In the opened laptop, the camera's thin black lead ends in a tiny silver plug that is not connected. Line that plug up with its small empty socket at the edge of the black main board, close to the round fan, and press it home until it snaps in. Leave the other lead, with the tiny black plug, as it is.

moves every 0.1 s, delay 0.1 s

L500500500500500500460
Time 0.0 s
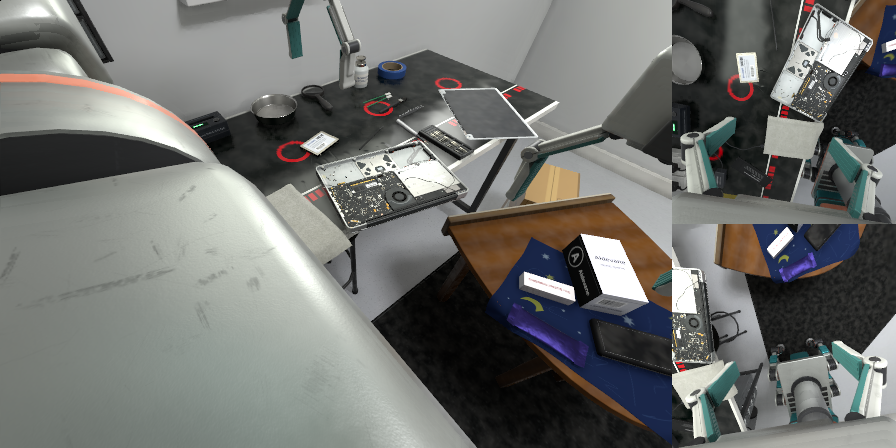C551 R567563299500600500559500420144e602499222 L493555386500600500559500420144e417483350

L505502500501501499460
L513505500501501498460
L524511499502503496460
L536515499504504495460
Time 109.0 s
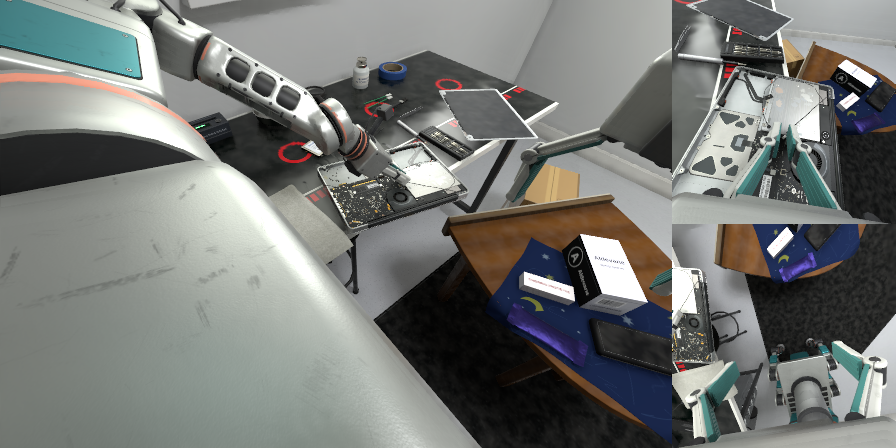C551 R568564299500600500559500420144e603500222 L541618386567569526536500407012e423534375

hold
hold
L500500501
hold
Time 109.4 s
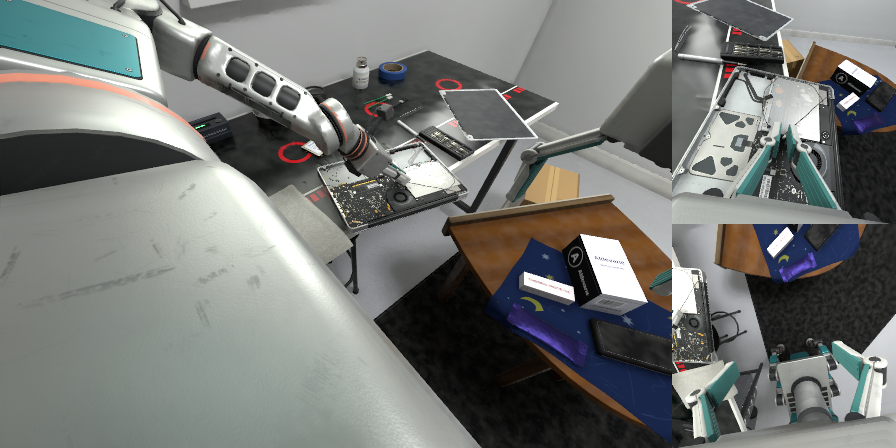C551 R568564299500600500559500420144e603500222 L541618386567569526536500407012e423534375

hold
L500500501
hold
L500500501
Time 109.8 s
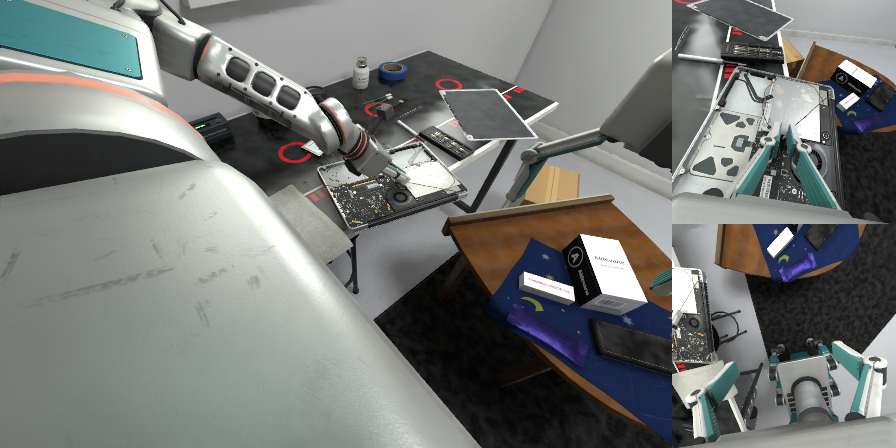C551 R568564299500600500559500420144e603500222 L541618386568569526536500407012e423534375

hold
L500500501
hold
hold
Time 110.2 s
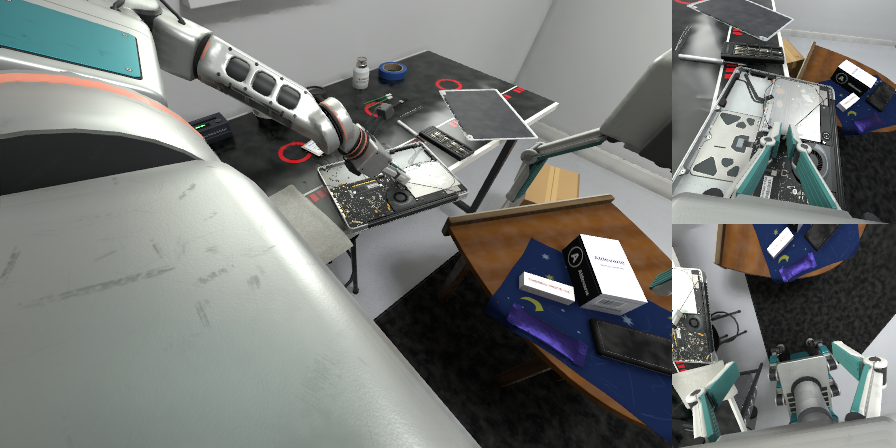C551 R568564299500600500559500420144e603500222 L541618386568569526536500407012e423533375

hold
hold
hold
hold
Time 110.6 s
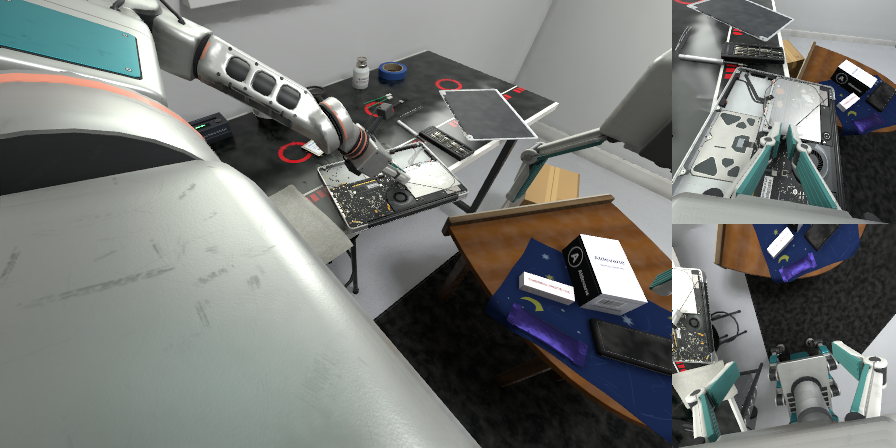C551 R568564299500600500559500420144e603500222 L541618387568569526536500407012e423533375

hold
hold
hold
hold
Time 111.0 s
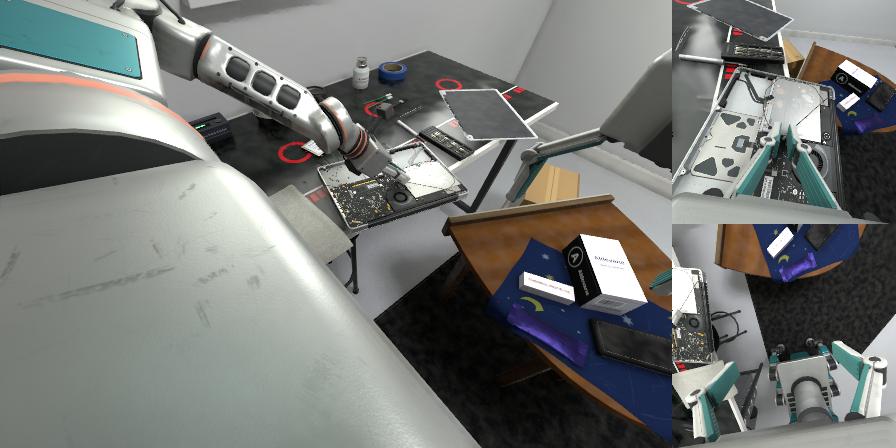C551 R568564299500600500559500420144e603500222 L541618387568569526536500407012e423533375

hold
hold
hold
hold
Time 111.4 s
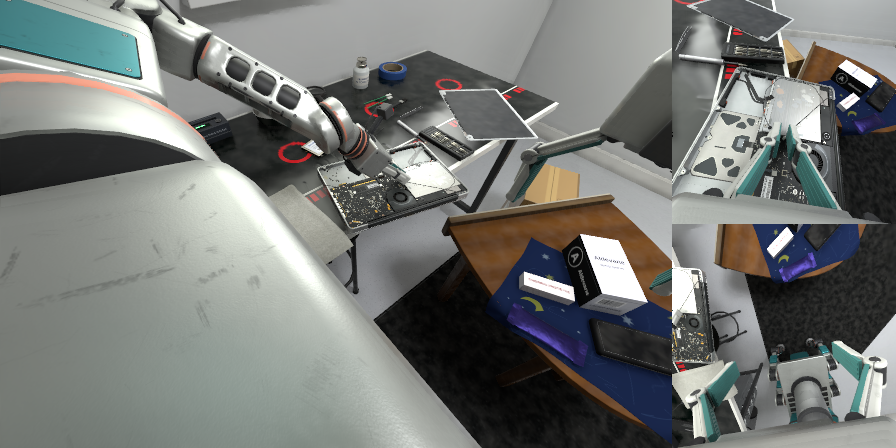C551 R568564299500600500559500420144e603500222 L541618387568569526536500407012e423533375

hold
hold
hold
hold
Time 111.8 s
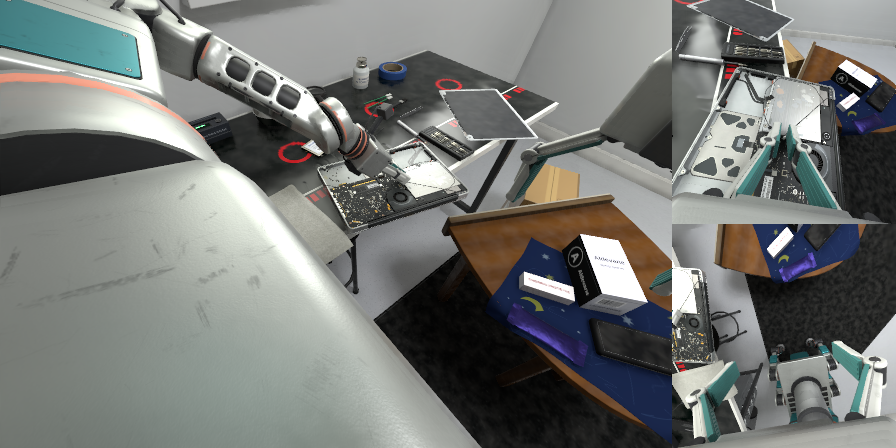C551 R568564299500600500559500420144e603500222 L541618387568569526536500407012e423533375

hold
hold
hold
hold
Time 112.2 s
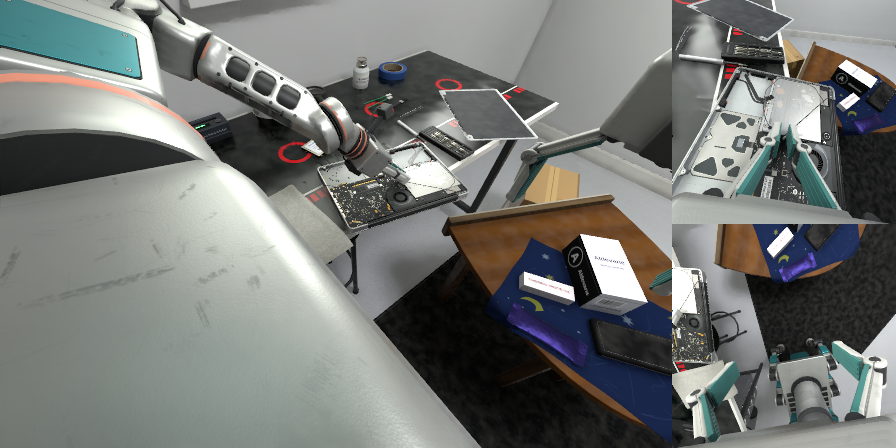C551 R568564299500600500559500420144e603500222 L541618387567569526536500407012e423533375

hold
hold
hold
hold
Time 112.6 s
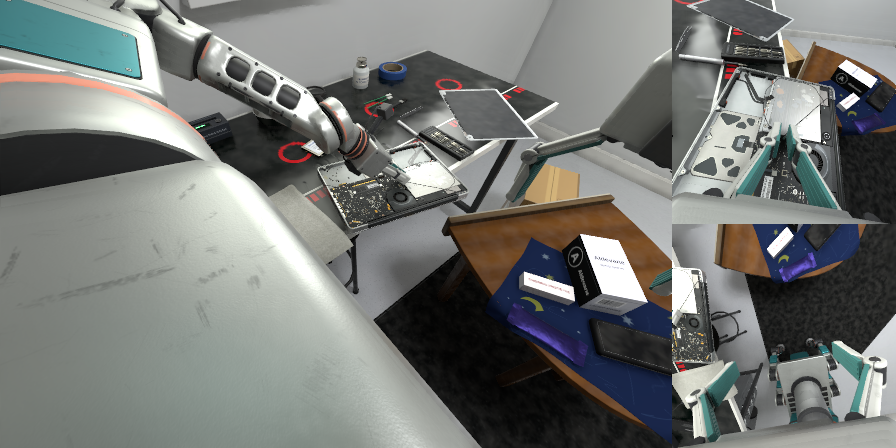C551 R568564299500600500559500420144e603500222 L541618387568569526536500407012e423533375

hold
hold
hold
hold
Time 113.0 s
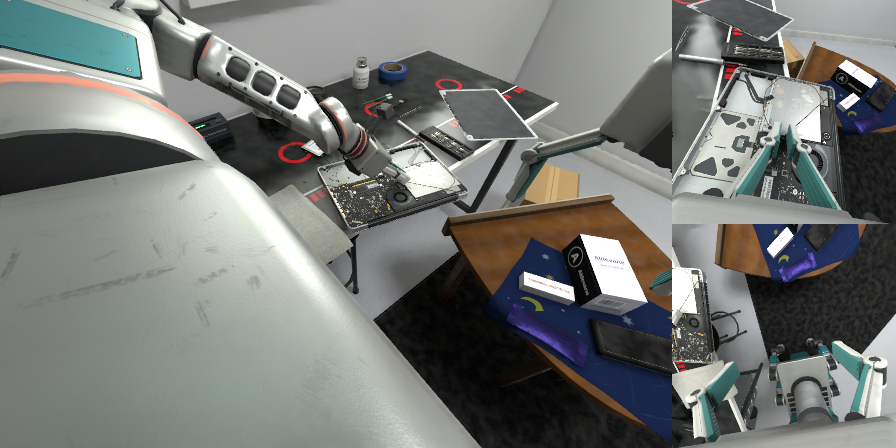C551 R568564299500600500559500420144e603500222 L541618387568569526536500407012e423533375

hold
hold
hold
hold
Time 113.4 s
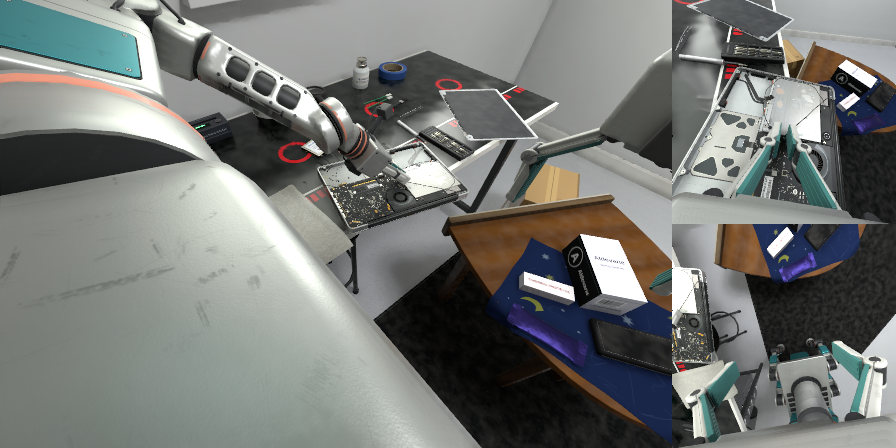C551 R568564299500600500559500420144e603500222 L541618387568569526536500407012e422533375

hold
hold
hold
hold
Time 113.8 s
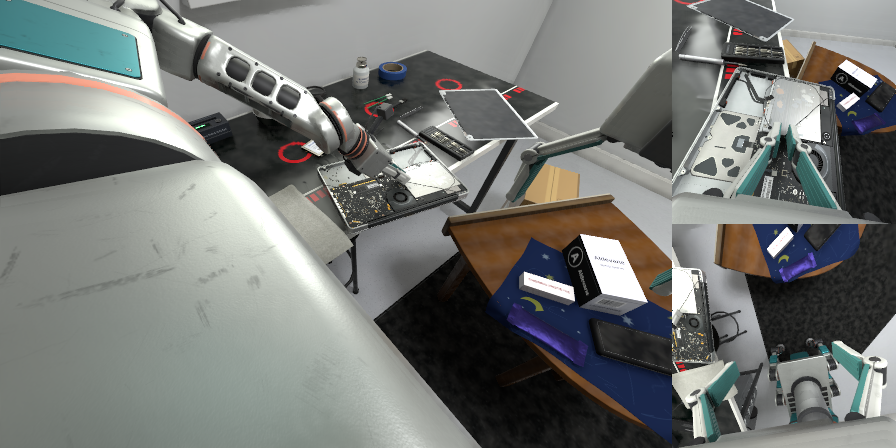C551 R568564299500600500559500420144e603500222 L541618387568569526536500407012e423533375

hold
hold
hold
hold
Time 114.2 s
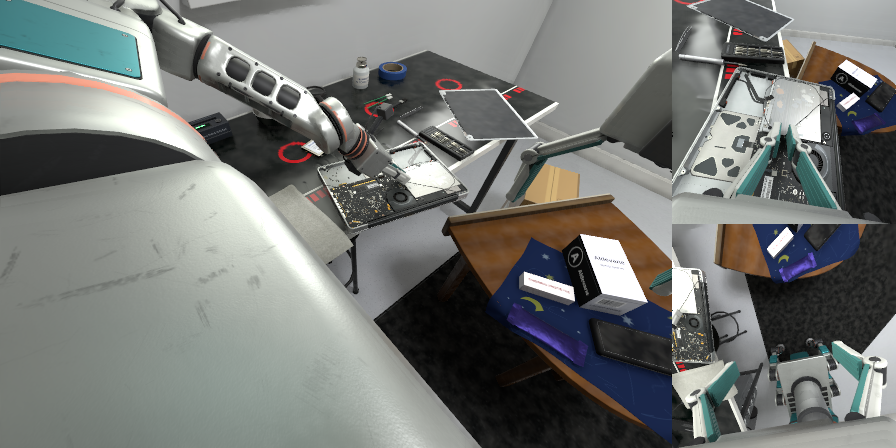C551 R568564299500600500559500420144e603500222 L541618387568569526536500407012e423533375

hold
hold
hold
hold
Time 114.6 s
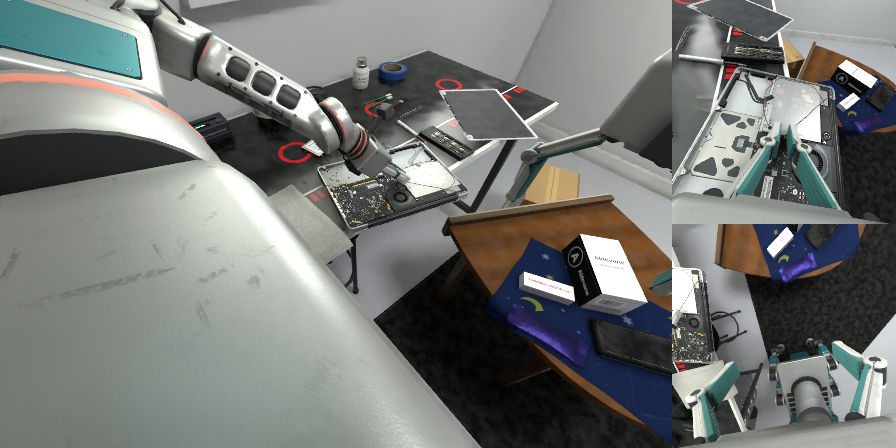C551 R568564299500600500559500420144e603500222 L541618387568569526536500407012e423533375

hold
L500500499
L500500498500500500503
L501500498
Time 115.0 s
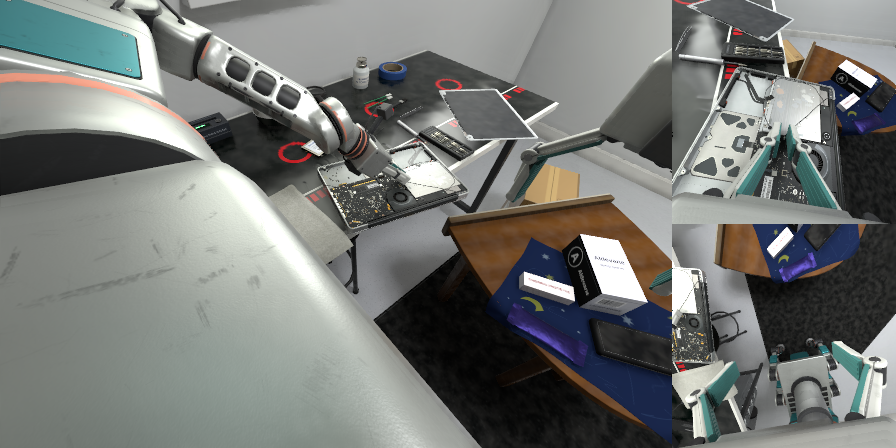C551 R568564299500600500559500420144e603500222 L541618387567569526536500407012e423533375

L501500498500500500496
L501500498
L501500498
hold
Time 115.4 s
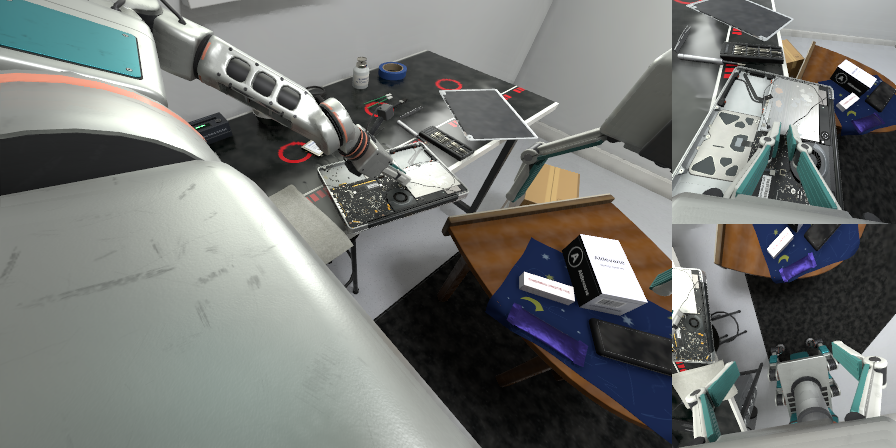C551 R568564299500600500559500420144e603500222 L541618386567569526536500407006e423533375

hold
hold
L500500500500500500494
hold
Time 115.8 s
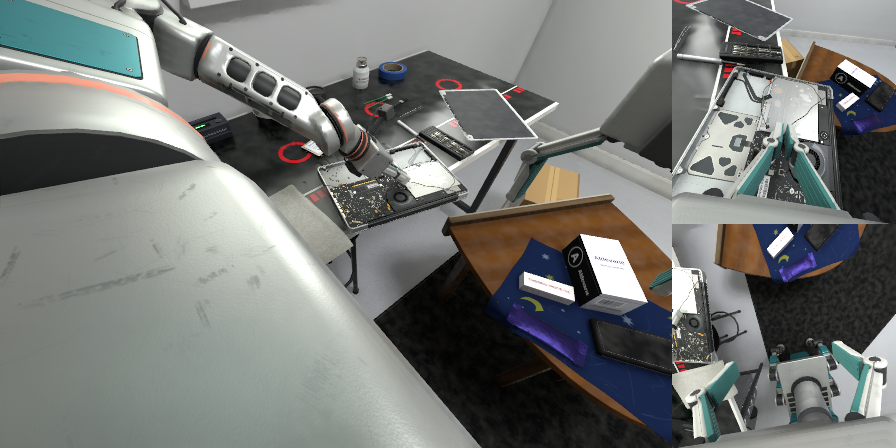C551 R568564299500600500559500420144e603500222 L542618385567569526536500407006e423533375

hold
hold
hold
hold
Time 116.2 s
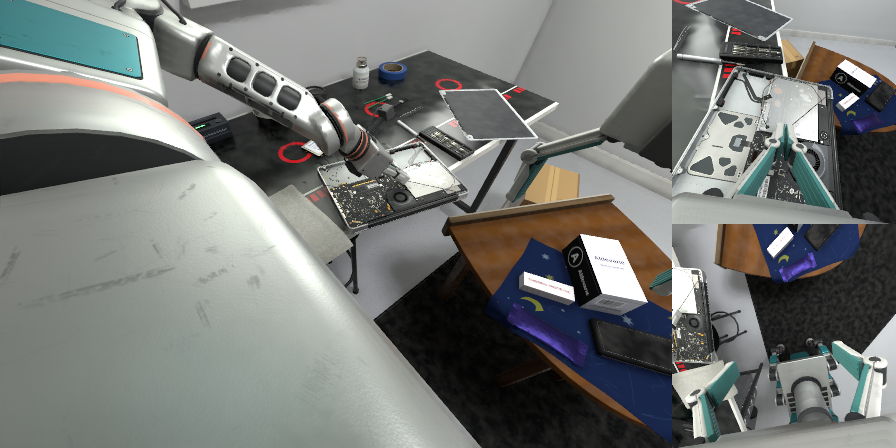C551 R568564299500600500559500420144e603500222 L542618385567569526536500407001e423533375

hold
hold
hold
hold
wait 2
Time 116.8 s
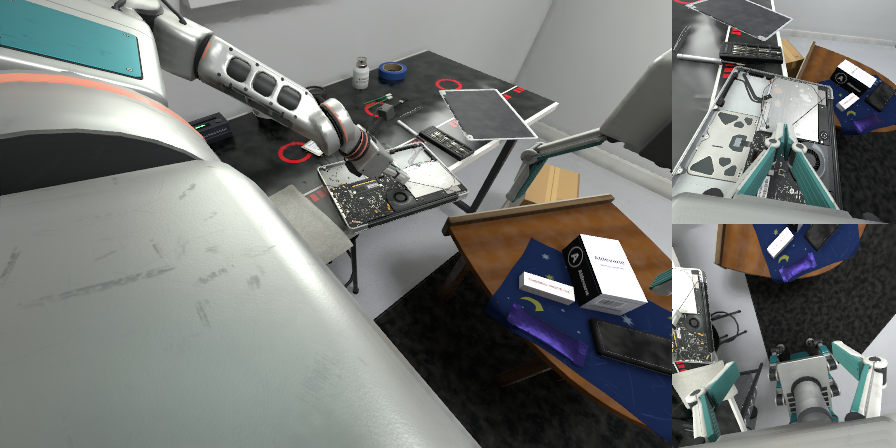C551 R568564299500600500559500420144e603500222 L542618385567569526536500407001e423533375

hold
L500499500
L501497500499501501500
L501497500497502505500
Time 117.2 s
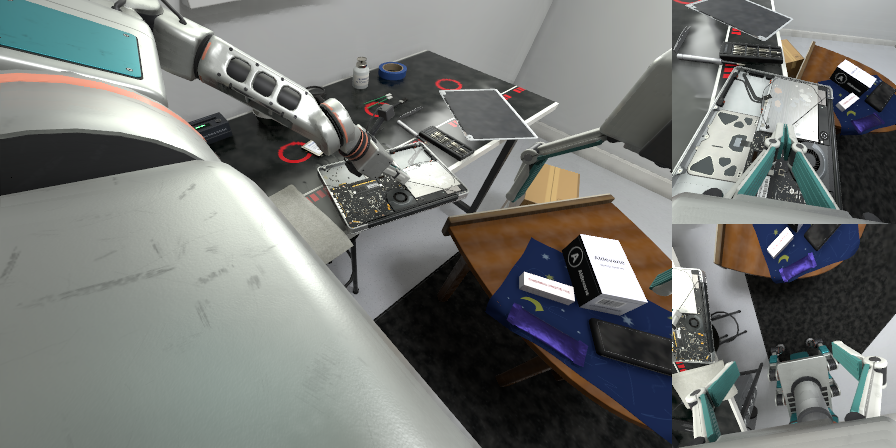C551 R568564299500600500559500420144e603500222 L542618385567569526536500407001e423533375

L503498501494504509500
L504498501492505513500
L506497501491505514500e542449500
L506496502491505515500e549447497
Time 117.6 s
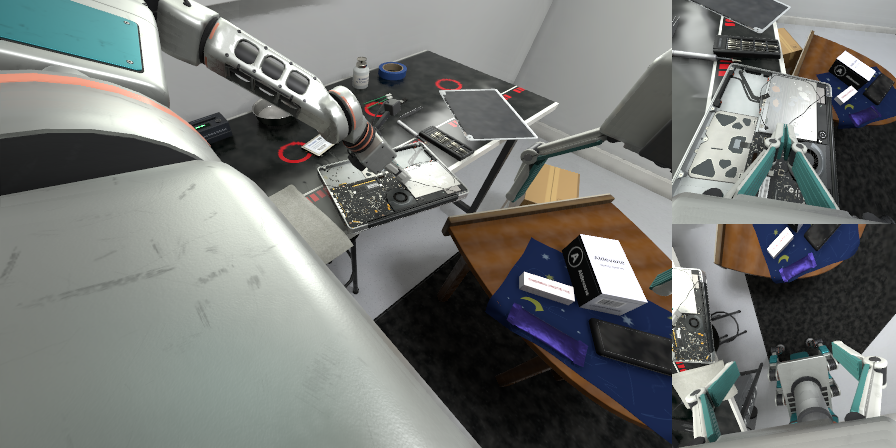C551 R568564299500600500559500420144e603500222 L542617385562576520532498405001e428526375

L507497503491505515500e547461497
L509497503492505515500e538478499
L509499501491506515500
L508501499491506515500
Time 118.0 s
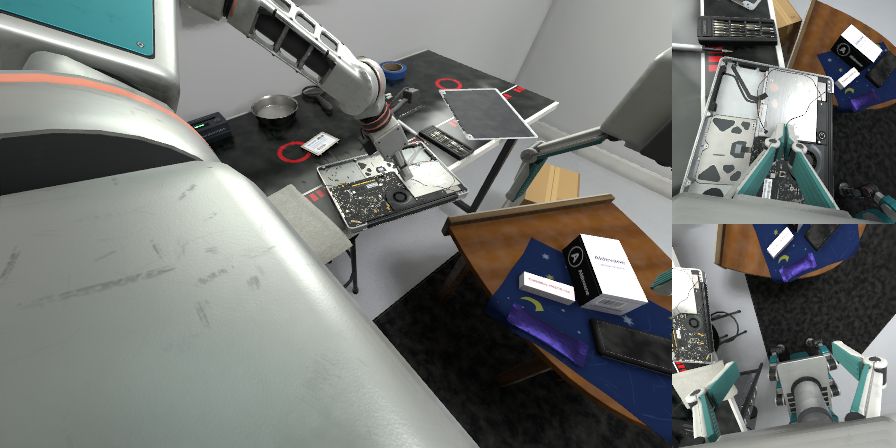C551 R567564299500600500559500420144e602499222 L544616386549587509527494404001e442512374

L508503498491506515500
L507503498492507515500
L505502498493507514500
L503501499495505510500
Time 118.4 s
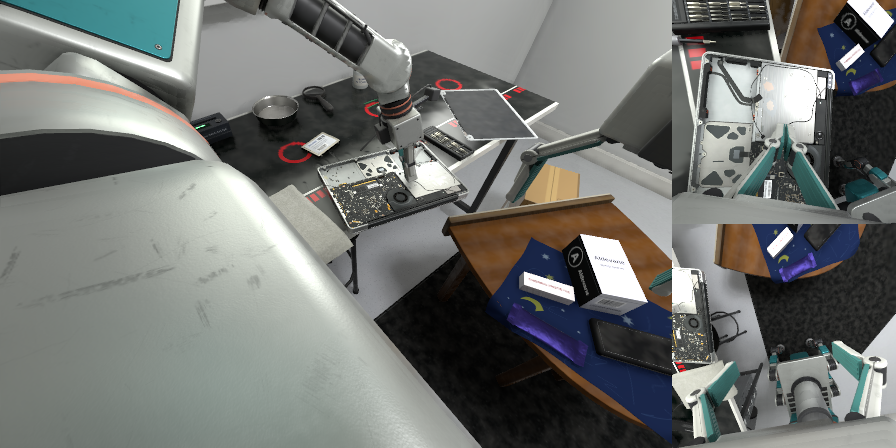C551 R568564299500600500559500420144e603500222 L547617387532595497522489403001e454513375

L502501499
hold
L500500500
hold
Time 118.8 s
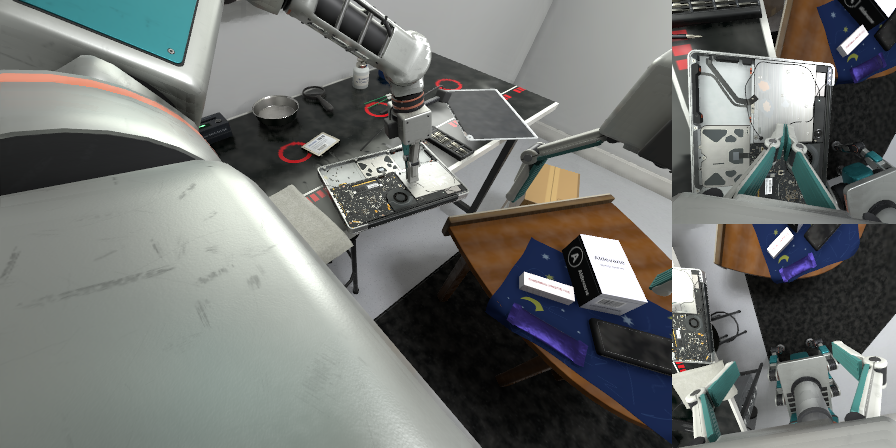C551 R568564299500600500559500420144e603500222 L548617386523597492519487403001e461513375

hold
hold
L500500500
hold
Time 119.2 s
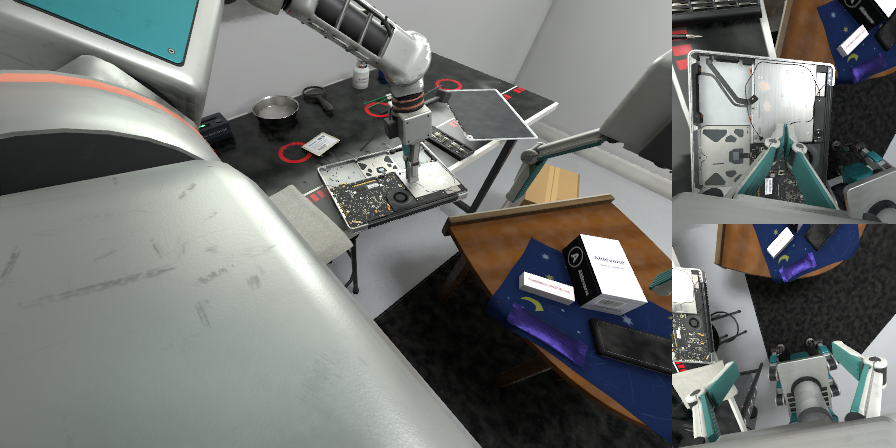C551 R568564299500600500559500420144e603500222 L548617386524597492519487403001e461513375

hold
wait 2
L500501500
hold
L500501500499500500509
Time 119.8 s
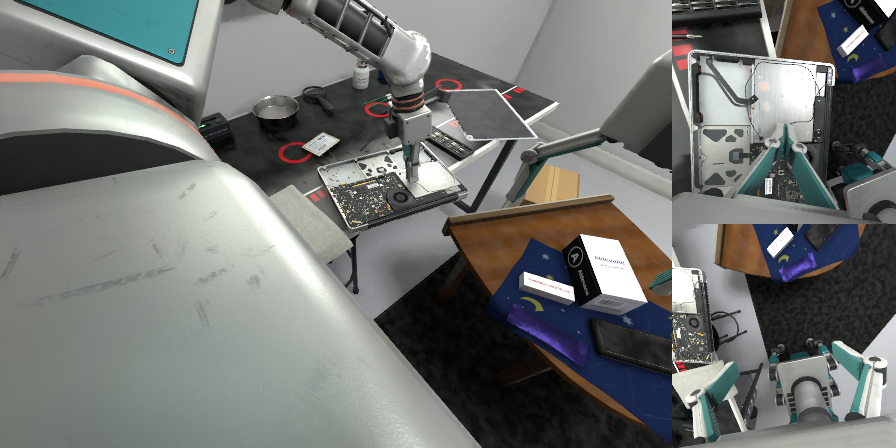C551 R568564299500600500559500420144e603500222 L548617386524597492519487403001e461513375

L500500501
L500499502500500500514
L499499503500500500504
L498500505
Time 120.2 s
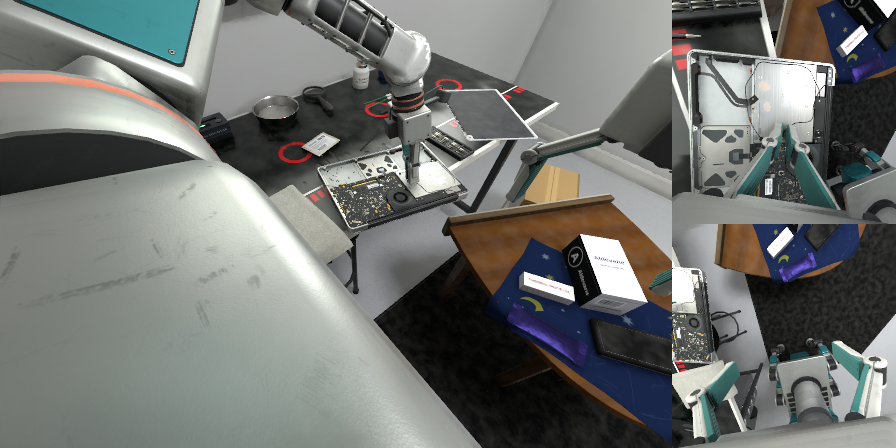C551 R568564299500600500559500420144e603500222 L548617386524597491519486403017e461514375

L499500505
L499499505
L499498504
L499498504501499499500
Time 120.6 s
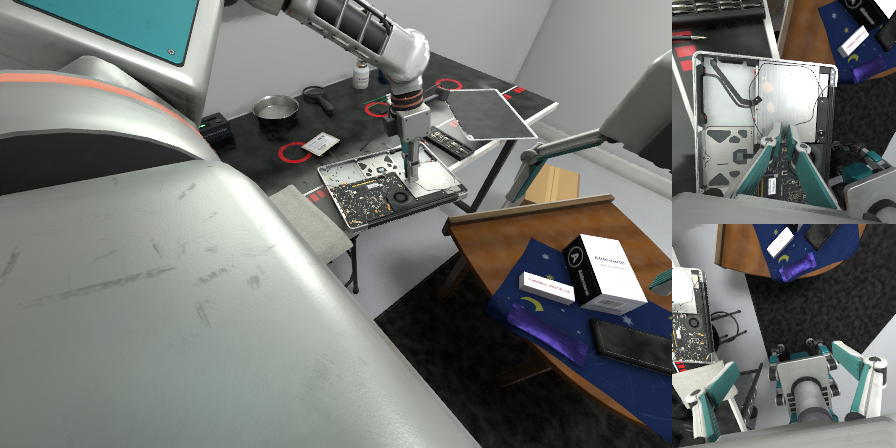C551 R568564299500600500559500420144e603500222 L548617388524597491519486403010e460514375

L500499503504496497500
L500499500507493494500
L501498497510491492500
L501497496511490491500
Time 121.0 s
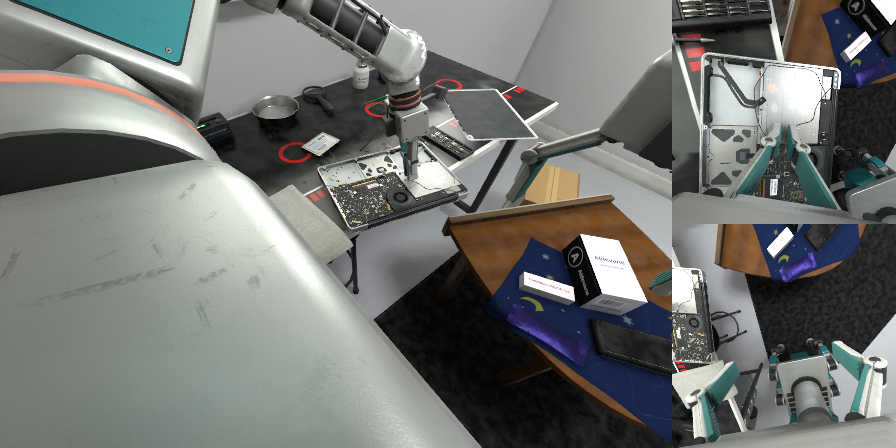C551 R568564299500600500559500420144e603500222 L548617389527596496522489403010e458513375

L501498496511490490500
L501498496510490491500e502479491
L500498496506493493500e501487494
Le501494497
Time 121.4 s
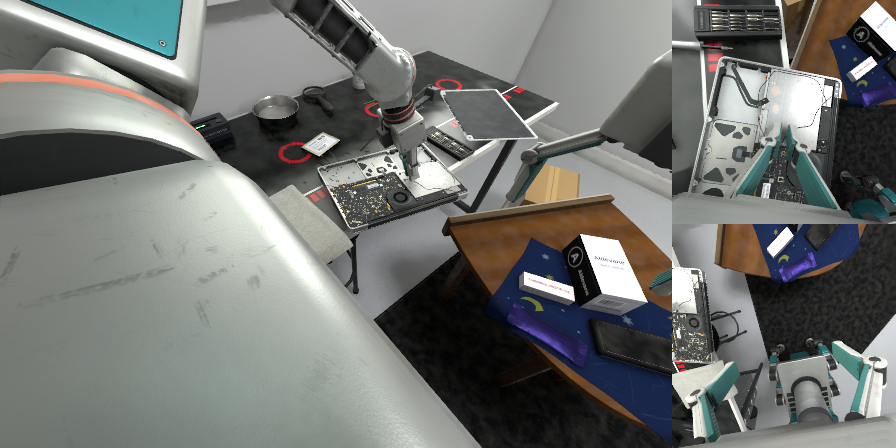C551 R568564299500600500559500420144e603500223 L548616388537592512533499406010e457505372

hold
L500500500501500500500
hold
hold
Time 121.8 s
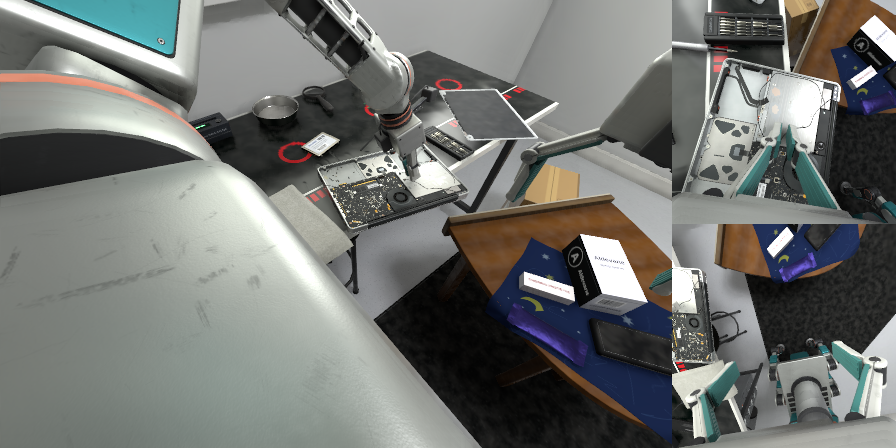C551 R568564299500600500559500420144e603500222 L548616387539591515536500407010e457503371

hold
hold
hold
hold
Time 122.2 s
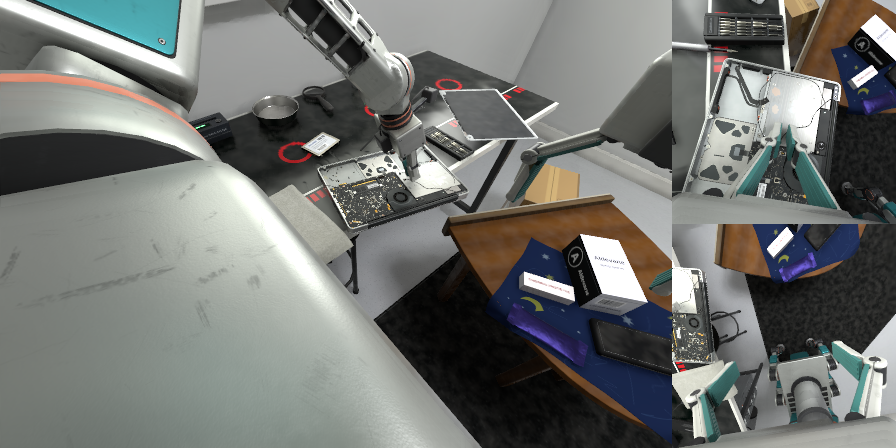C551 R568564299500600500559500420144e603500222 L548616387539591515536500407010e457503371

hold
hold
hold
hold
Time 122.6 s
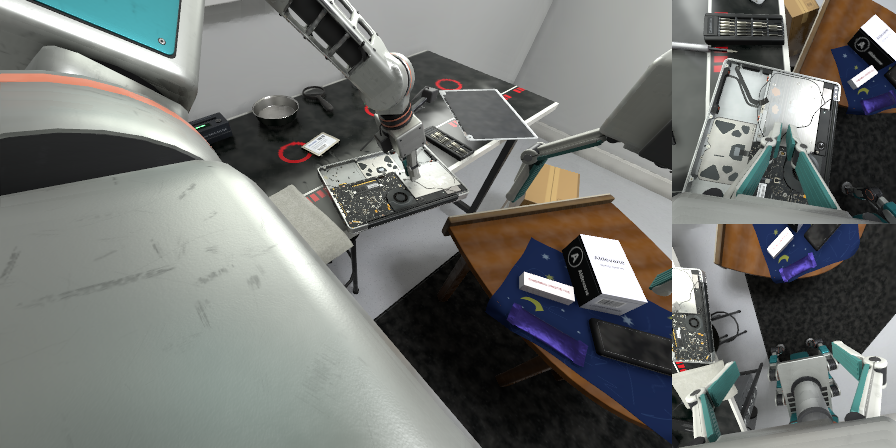C551 R568564299500600500559500420144e603500222 L548616387539591515536500407010e458503371

hold
hold
hold
hold
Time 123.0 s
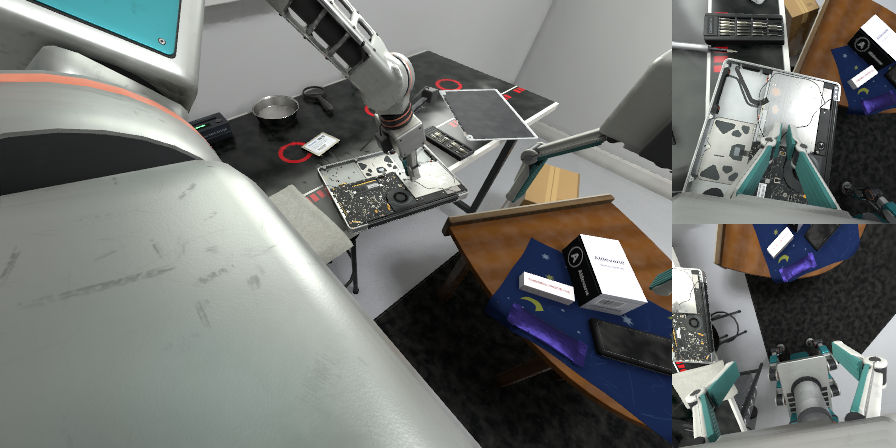C551 R568564299500600500559500420144e603500222 L548616387539591515536500407010e458503371

hold
hold
hold
hold
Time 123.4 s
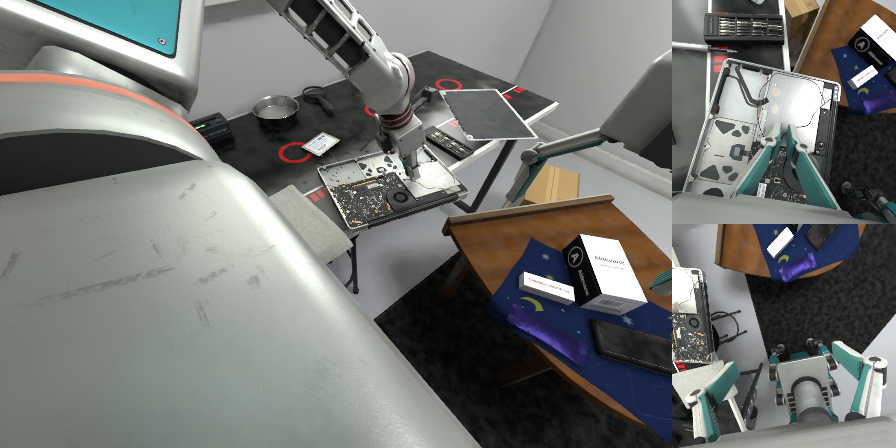C551 R568564299500600500559500420144e603500222 L548616387539591515536500407010e458503371

hold
hold
hold
hold
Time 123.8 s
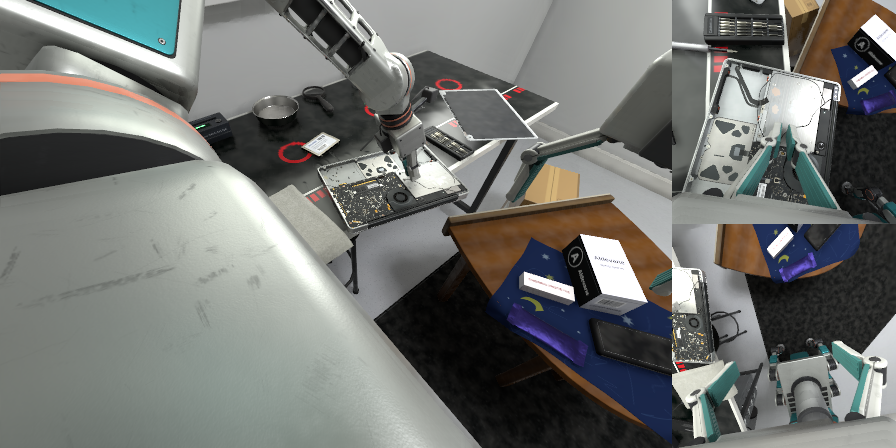C551 R568564299500600500559500420144e603500222 L548616387539591515536500407010e458503371

hold
hold
hold
hold
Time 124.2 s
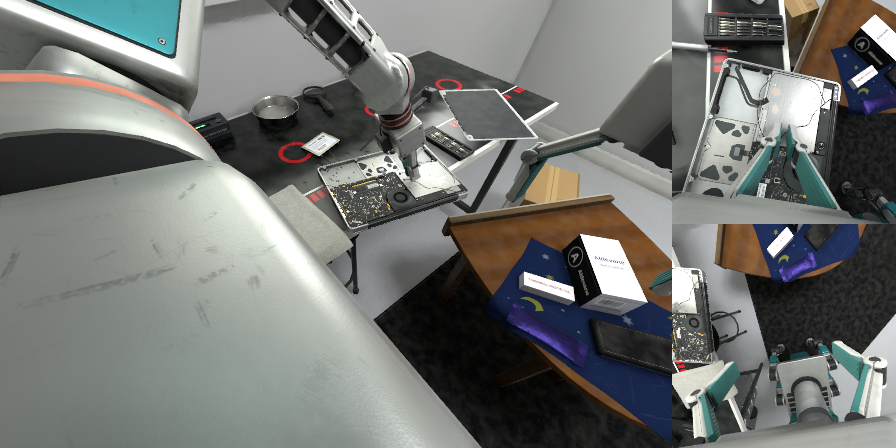C551 R568564299500600500559500420144e603500222 L548616387539591515536500407010e458503371

hold
hold
hold
hold
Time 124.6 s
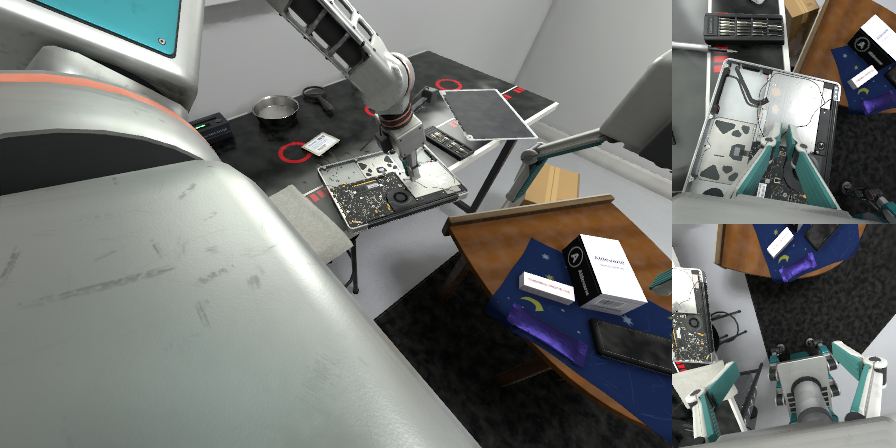C551 R568564299500600500559500420144e603500222 L548616387539591515536500407010e457503371

hold
hold
hold
hold
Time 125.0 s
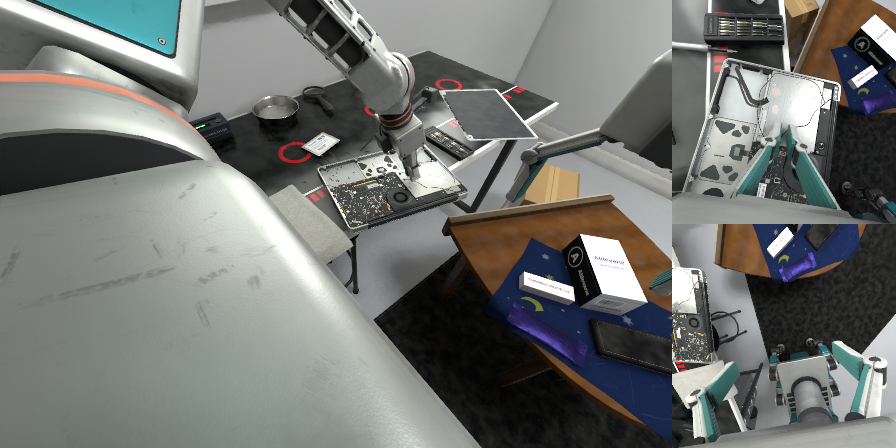C551 R568564299500600500559500420144e603500222 L548616387539591515536500407010e458503371

hold
hold
hold
hold
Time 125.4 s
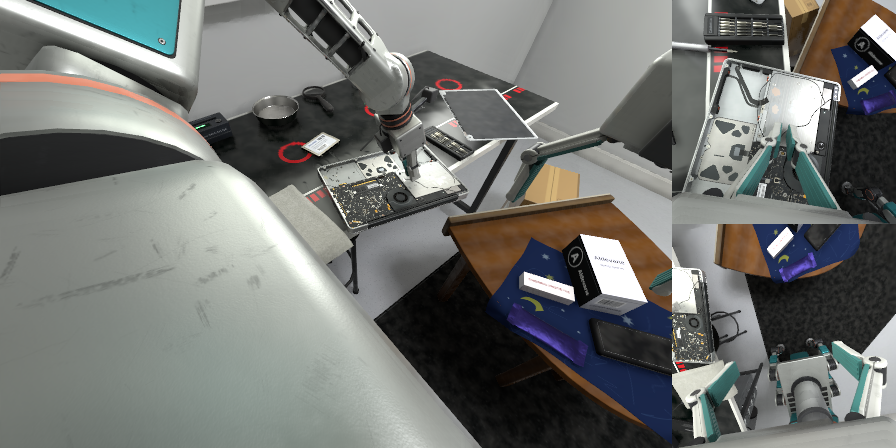C551 R568564299500600500559500420144e603500222 L548616387539591515536500407010e458503371

hold
hold
hold
hold
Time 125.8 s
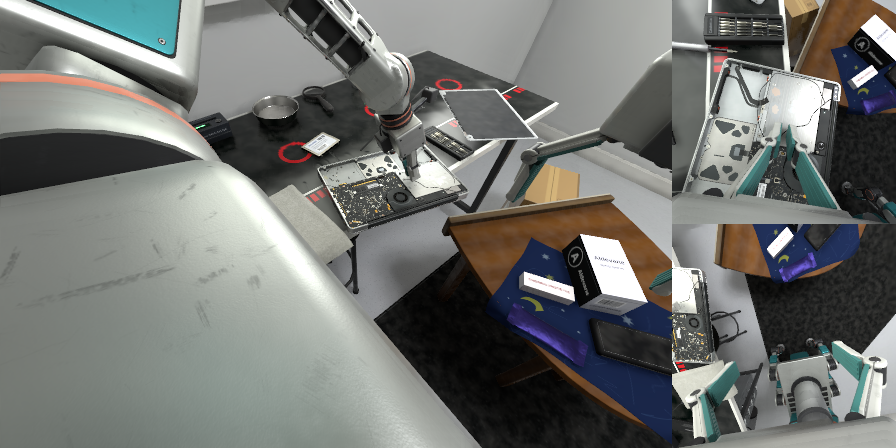C551 R568564299500600500559500420144e603500222 L548616387539591515536500407010e458503371

hold
hold
hold
hold
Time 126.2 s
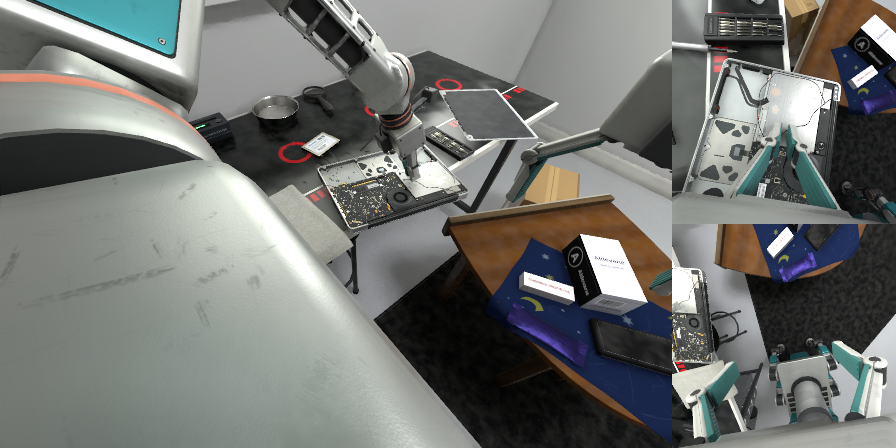C551 R568564299500600500559500420144e603500222 L548616387539591515536500407010e458503371

hold
hold
hold
hold
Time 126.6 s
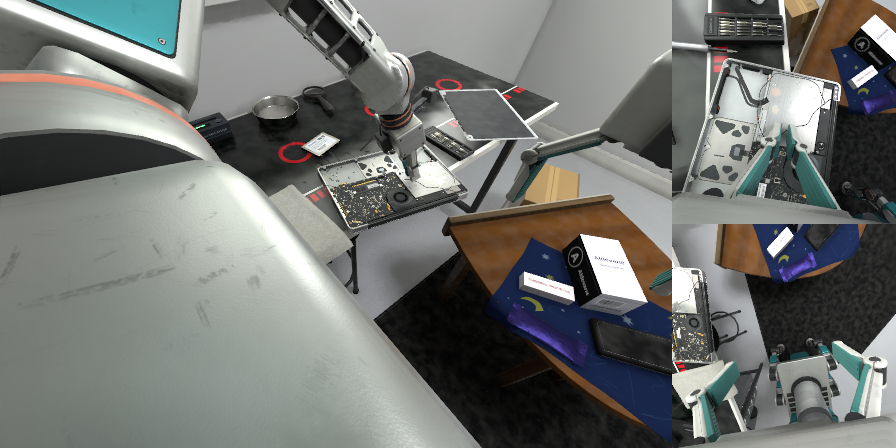C551 R568564299500600500559500420144e603500222 L548616387539591515536500407010e458503371

hold
hold
hold
L500500500499499500504
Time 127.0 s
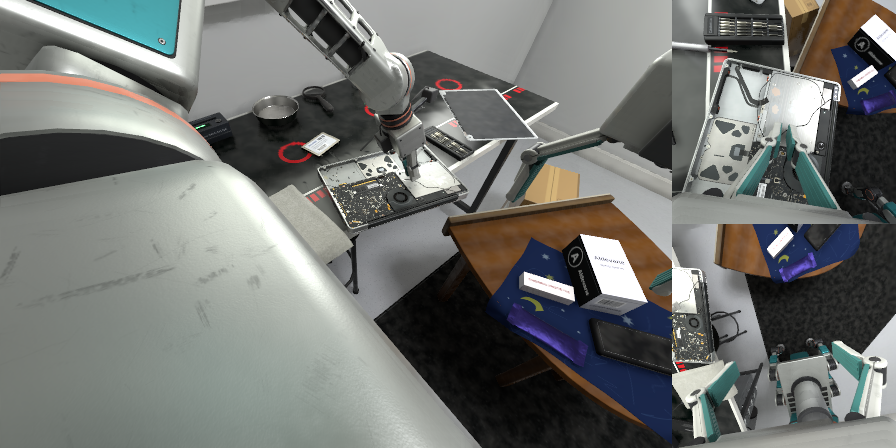C551 R568564299500600500559500420144e603500222 L548616387539591515536500407010e458503371

L499501501498495502500e501502501
L497501501497490504500e503505502
L496501501497487506497e503507503
L496501501497485506500e506508503
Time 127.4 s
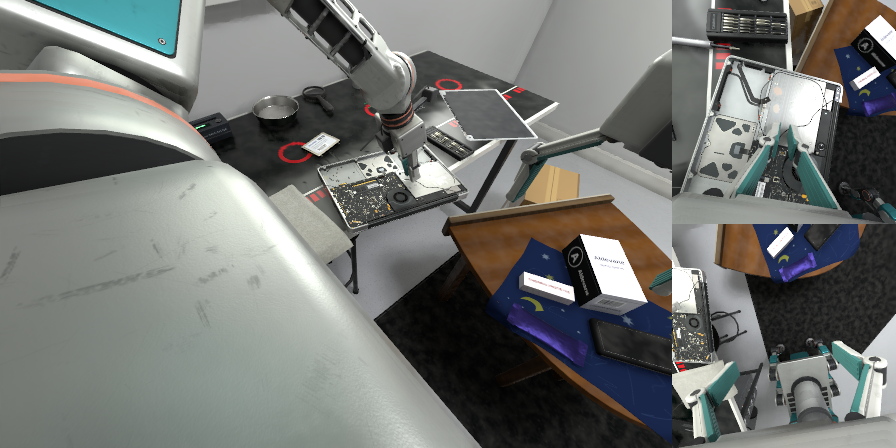C551 R568564299500600500559500420144e603500222 L548616388537592516540499409014e458503372

L496501501497485506500e506508503
L496501501496484506500e508506502
L496501501496485506500e511502500
L497501501496486506500e511502500
